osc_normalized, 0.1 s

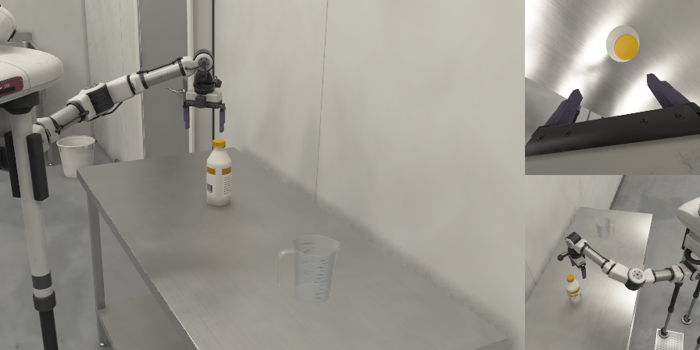R 760 -362 291, 2 0 -100, 7 -100 0, 110. Camera -1137 -1161 899, 89 28 -35, 31 -95 3

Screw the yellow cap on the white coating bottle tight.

[-0.077, 0.054, 0.035, 0.000, 0.000, 0.000, -1.00]
